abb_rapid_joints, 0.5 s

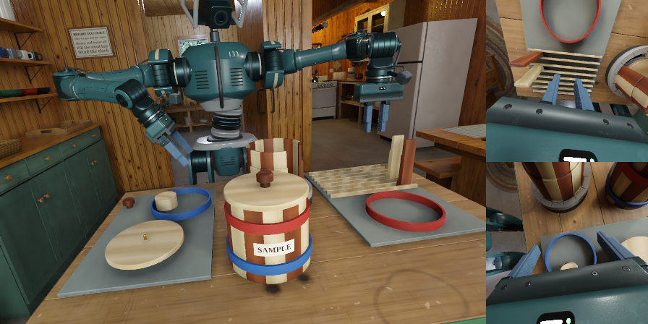R joints 86 53 -94 107 -72 58 137, 441 -118 171, 0 55 -84, 100 1 0, 110. L joints 107 66 -110 89 97 -86 15, 473 411 203, 0 0 -100, -11 -99 0, 28. Torso joints 480. Base. Camera 1155 -17 372, -95 7 -32, 10 99 -8
T_ROB_R: MoveAbsJ [86.1,52.6,-94.3,106.9,-72.2,57.8,136.6], vmax, fine, tool0;
T_ROB_R: g_MoveTo 110.0;
T_ROB_L: MoveAbsJ [106.9,66.0,-109.8,89.4,97.1,-85.9,15.4], vmax, fine, tool0;
T_ROB_L: g_MoveTo 28.0;
Set_torso [480.3];
Set_base [0.0,0.0,0.0];

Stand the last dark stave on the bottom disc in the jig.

T_ROB_R: MoveAbsJ [86.2,52.6,-94.3,106.9,-72.1,57.9,136.7], vmax, fine, tool0;
T_ROB_L: MoveAbsJ [108.3,66.9,-112.1,86.0,97.8,-85.4,32.7], vmax, fine, tool0;
Set_base [0.0,-0.2,0.0];
